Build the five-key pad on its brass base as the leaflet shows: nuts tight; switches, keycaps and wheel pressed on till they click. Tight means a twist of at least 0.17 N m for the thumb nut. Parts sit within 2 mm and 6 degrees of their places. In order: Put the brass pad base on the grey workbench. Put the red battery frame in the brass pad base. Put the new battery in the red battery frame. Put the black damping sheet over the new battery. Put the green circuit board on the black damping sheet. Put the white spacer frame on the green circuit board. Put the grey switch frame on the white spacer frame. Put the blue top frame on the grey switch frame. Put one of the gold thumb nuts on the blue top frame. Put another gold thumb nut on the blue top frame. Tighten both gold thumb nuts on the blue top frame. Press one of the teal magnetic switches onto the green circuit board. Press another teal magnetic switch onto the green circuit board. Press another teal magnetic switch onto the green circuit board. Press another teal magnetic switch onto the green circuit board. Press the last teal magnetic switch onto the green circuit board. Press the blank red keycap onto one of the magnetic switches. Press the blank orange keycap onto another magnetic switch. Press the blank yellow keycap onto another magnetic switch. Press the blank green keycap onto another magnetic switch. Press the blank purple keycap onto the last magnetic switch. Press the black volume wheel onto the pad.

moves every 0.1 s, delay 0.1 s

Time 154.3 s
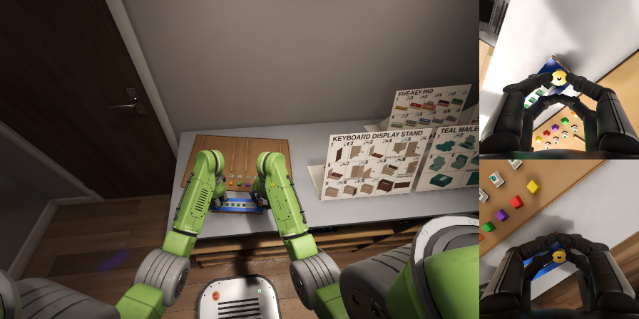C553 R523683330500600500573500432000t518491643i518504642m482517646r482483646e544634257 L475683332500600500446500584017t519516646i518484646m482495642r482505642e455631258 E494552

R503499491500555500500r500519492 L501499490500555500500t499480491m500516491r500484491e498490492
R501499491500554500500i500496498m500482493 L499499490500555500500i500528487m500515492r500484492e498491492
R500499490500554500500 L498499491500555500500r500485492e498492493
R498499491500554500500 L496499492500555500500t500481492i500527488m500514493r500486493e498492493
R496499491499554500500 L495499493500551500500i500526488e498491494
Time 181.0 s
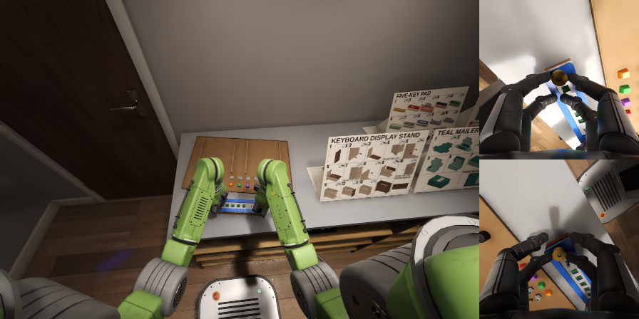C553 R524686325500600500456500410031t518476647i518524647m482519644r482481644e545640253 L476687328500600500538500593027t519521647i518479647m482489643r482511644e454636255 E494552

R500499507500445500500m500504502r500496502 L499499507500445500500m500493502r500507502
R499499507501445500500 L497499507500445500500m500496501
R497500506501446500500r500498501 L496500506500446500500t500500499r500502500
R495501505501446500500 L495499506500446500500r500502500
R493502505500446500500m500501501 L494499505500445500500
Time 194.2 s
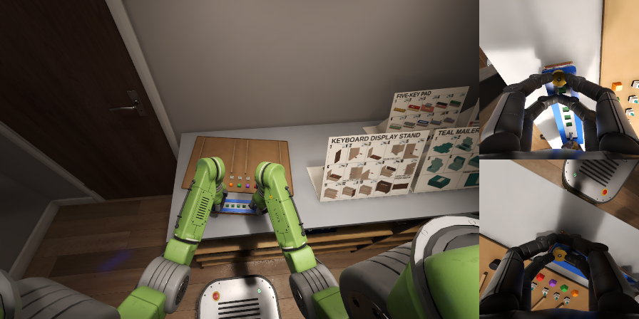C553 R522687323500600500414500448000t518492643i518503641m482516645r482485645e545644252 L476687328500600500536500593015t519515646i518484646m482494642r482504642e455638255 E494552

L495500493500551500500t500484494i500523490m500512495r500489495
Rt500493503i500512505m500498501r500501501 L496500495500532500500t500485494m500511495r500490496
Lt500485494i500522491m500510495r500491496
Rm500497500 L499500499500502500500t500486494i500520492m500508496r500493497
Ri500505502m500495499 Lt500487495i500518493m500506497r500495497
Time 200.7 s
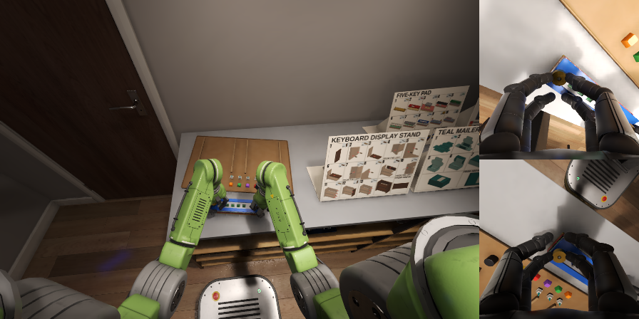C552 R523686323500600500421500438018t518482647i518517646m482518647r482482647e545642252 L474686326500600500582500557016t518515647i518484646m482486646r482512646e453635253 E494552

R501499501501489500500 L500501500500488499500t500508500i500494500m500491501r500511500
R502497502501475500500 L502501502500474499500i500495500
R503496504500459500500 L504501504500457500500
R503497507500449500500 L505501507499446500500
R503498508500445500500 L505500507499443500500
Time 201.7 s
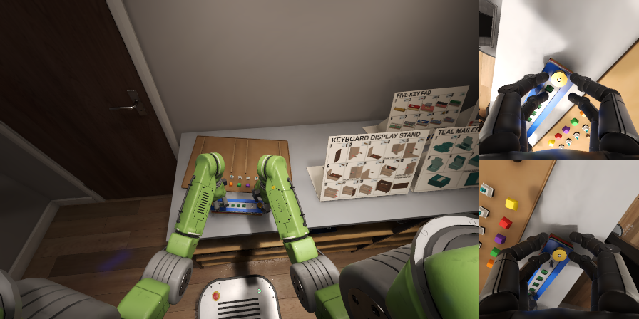C552 R523686330500600500557500418031t518476647i518524646m482523646r482477646e544636256 L475686332500600499443500582031t518524647i518477646m482476647r482523646e455639259 E494552

R498501501501480500500 L493500505501442500500
L494499504501455500500
L497501503501477500500
R500499500500500500500
L499501500500499501500
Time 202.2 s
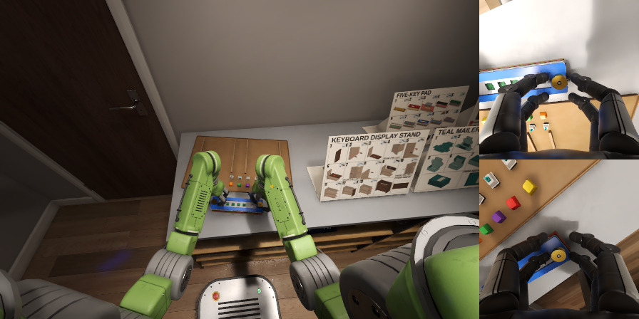C553 R523686330500600500578500437031t518476647i518524646m482523646r482477646e543635257 L472686334501600500403501522031t518524647i518477646m482476647r482524646e455642261 E494552

R500499499
hold
R500500500 L500501501
R500500501 L501501504
R500500502 L501501505
hold
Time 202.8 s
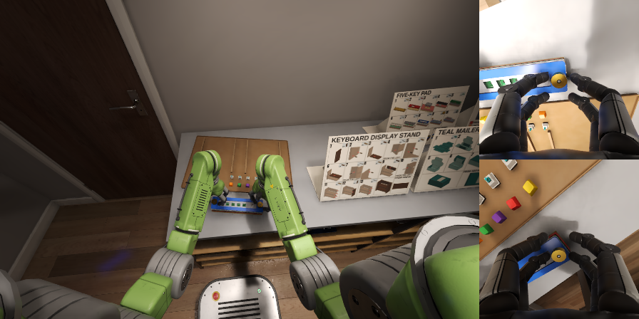C552 R523686331500600500578500437031t518476647i518524646m482523646r482477646e543635258 L473686335500600500402500522032t518524647i518476647m482476646r482524646e455642262 E494552

hold
R500499499
hold
R500499499t500505500i500495500m500495500r500505500 Lt500494500i500506500m500505500r500495500
R500499499i500490500m500490500r500510500 L500500499t500489500i500510500m500511500r500489500
Rt500505500 Lt500493498i500509498m500510498r500491498
R500499499t500505500i500495500m500495500r500504500 Lt500484494i500523491m500523491r500477491
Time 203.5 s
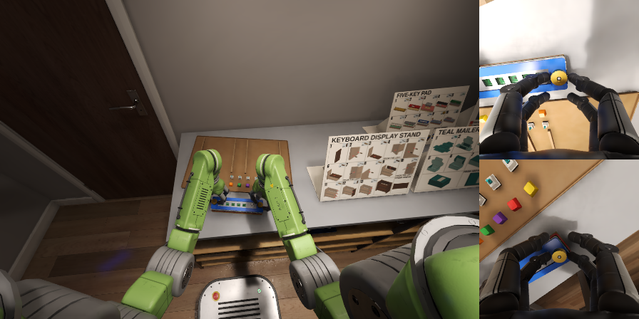C553 R523686331500600500578500437024t518480647i518520647m482520646r482480646e543635257 L473686335500600500402500522023t518519647i518480647m482479647r482520646e455641262 E494552

Rt500505500i500497500m500501500r500499500 Lt500475487i500536480m500534481r500467481
Rt500503499i500495498m500495498r500505498 Lt500474487i500537479m500532482r500468482
Rt500511495i500483493m500482493r500518493 L499499500m500523487r500477487
Rt500518491i500473486m500471486r500530486
R500499499500506500500t500519490i500474485m500468483r500533483 L501499499501508500500m500523486r500477486
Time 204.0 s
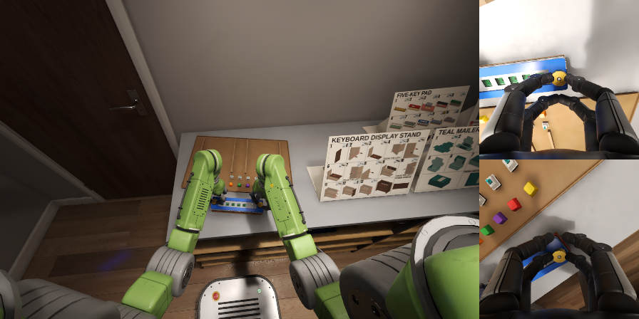C553 R523686331500600500578500437006t518487645i518510645m482516646r482484646e543635257 L473686335500600500402500522012t518514645i518485645m482495642r482505641e455641262 E494552

R502499497500517500500t500513494i500482490m500469485r500531485 L503499498500522500500t500476488i500535480m500523486r500478486
R502499497500519500500t500511495i500485492m500471486r500529486 L504499497500532500500t500477488i500535481m500522487r500478487
R501499498500510500500t500510495i500486493m500473487r500528487 L504500497500534500500
Rt500508496i500488494m500474488r500526488 L503500497500527500500t500477488i500534481m500521488r500480488
Rt500494503i500512505m500499500r500502500 L501499498500513500500t500479489i500532482m500519489r500481489
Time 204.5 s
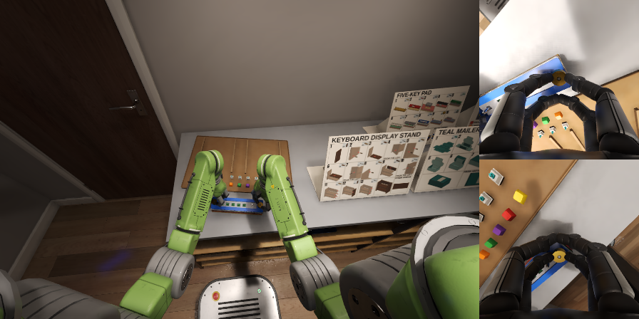C553 R524686330500600500563500423000t518493643i518501641m482514646r482485646e544636257 L474686335500600500419500559012t519513645i518485646m482496642r482504641e455640262 E494552

Rm500499501r500501501 Lt499481491i500530484m500517491r500483491
Li500529485m500517491r500484491
Rr500504500 Lt499481491m500516491r500484491
R500500498500508500500m500495499r500505499 L500500498500508500500t500482492i500527487m500515492r500485492
R501501496500521500500r500506499 L502500497500521500500t500483493i500526488m500514493r500486493
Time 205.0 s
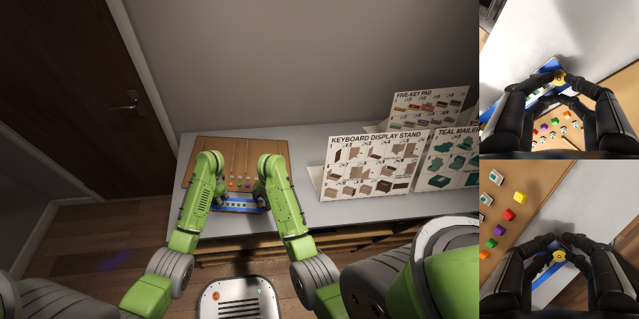C553 R524686330500600500563500423009t518487646i518513646m482517648r482483648e544636257 L475686334500600500426500568013t518514646i518485646m482495643r482505642e455640261 E494552

R502501496500522500500m500494498r500506498 L502500497500522500500r500488494
R501500498500511500500 L501500498500512500500t500486494i500523490m500511495r500490495
Rr500505498 Lt500487495i500521492m500509496r500492497
Rr500506498 Lt500489496i500518493m500506497r500495498
Rm500496499r500505498 Lt500490496i500516494m500505498r500496498
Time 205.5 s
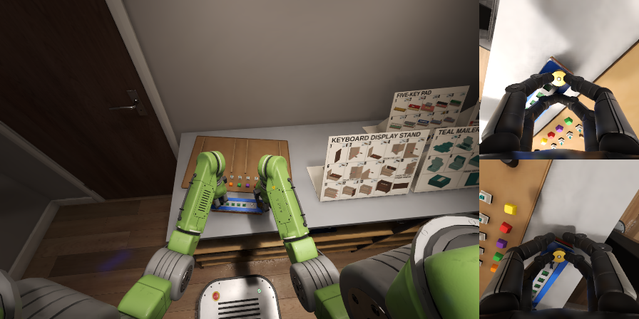C553 R524686329500600500543500410010t518487646i518513646m482515647r482485647e544637256 L475686334500600500446500584011t519513646i518486646m482495643r482504642e456639261 E494552

Rm500497499r500504499 Lt500492497i500514495m500502499r500498499
Lt500494498i500511497m500500501r500500501
R499501499r500504499 Lt500495498i500509497m500498501r500502501
Rr500504499 Lt500496499i500508498m500498501r500503501
Rm500496499 Li500507498m500497501r500503501
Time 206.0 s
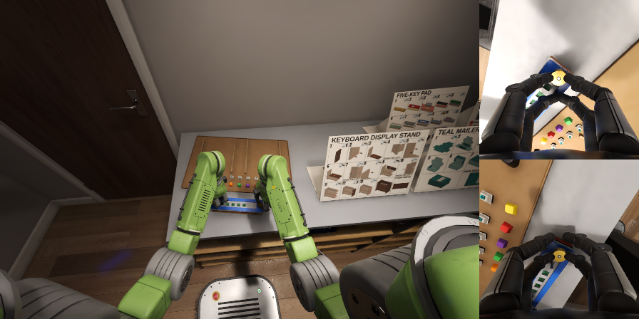C552 R524686330500600500543500410010t518487646i518513646m482516647r482485647e544637257 L475686334500600500445500584012t519513646i518485647m482494644r482506644e456639261 E494552

Lt500496499i500506498m500497501r500503501
Rr500503499 Lt500497499
hold
hold
R500501498501509500500 L500500498500508499500t500495498i500509497m500502499r500498499
R501501496501522500500 L501500496500521499500t500493498i500511497m500504499r500496499
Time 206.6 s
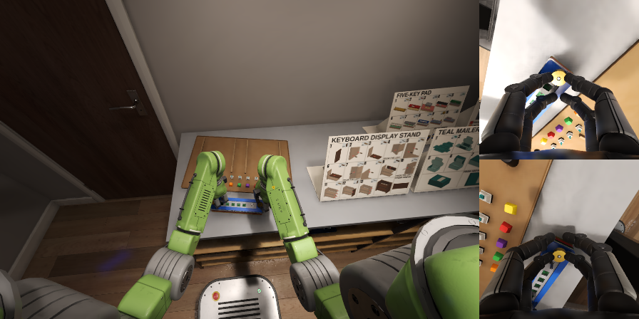C553 R524686329500600500541500409010t518487646i518513646m482515647r482485647e544637256 L475686334500600500447500585014t519514646i518484647m482490645r482510645e456639261 E494552

R501500496500521500500 L501500496501521500500i500511496m500505498r500495498
R500499497500511500500 L500500498501511500500t500492497i500512496m500504498
Lt500493498i500510497m500502499r500499499
R499500500500500499500r500504499 Lt500495499i500508498m500499501r500502501
Lt500497499i500507498m500497501r500503501
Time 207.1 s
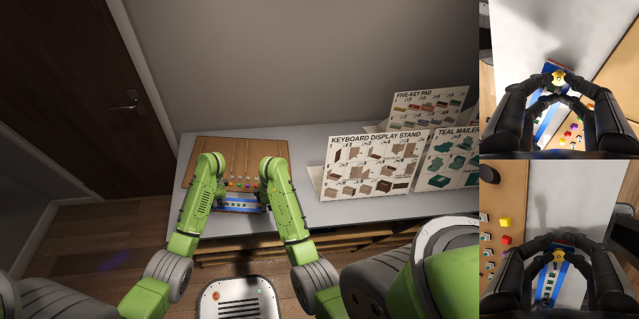C553 R524686328500600500519501402010t518487646i518513646m482515647r482484647e544638255 L476686333500600500467500594012t519513647i518485647m482494644r482506644e455639260 E494552

Lt500498499i500506499m500496502r500504502
L500501499t500497499
R500500498500508500500 L500501497500508500500i500506498m500497501
R500501496500521500500e501500497 L500501496500522500500t500498500i500504499r500502501
R500501496500522500500 L500501496500522500500t500497499
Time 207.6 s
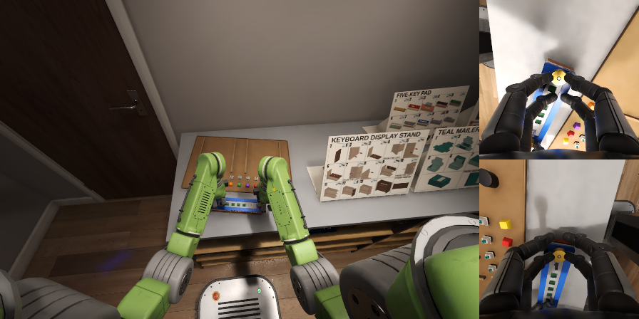C553 R524686328500600500510500401010t518487646i518513646m482515647r482485647e544638255 L476686332500600500476500597014t519514647i518484647m482490646r482510646e455639260 E494552

R499501497 Lt500498499m500499500
Lt500497499
Lr500501500
Li500505499
Lr500499500
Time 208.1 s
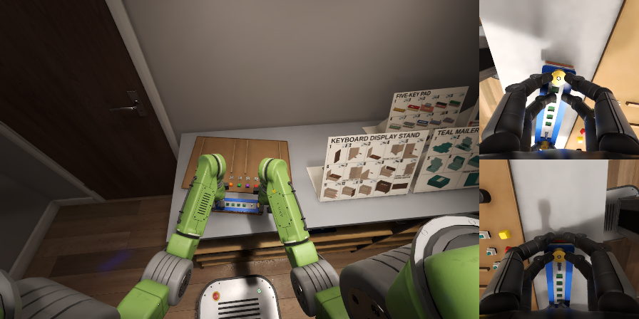C553 R524687327500600500495500400010t518487646i518513646m482515647r482484647e544639254 L476687332500600500490500600014t519514647i518484648m482489646r482512646e455639259 E494552

Lr500499500
R499500499500501500500 L499501499500501499500r500499500
R499500498500510500500 L499501497500510499500r500501500
R499500496500522500500 L499501495500522500500
R499501496500521499500 L499501496500521500500
Rm500497500r500503500 Lt499498499i500503498
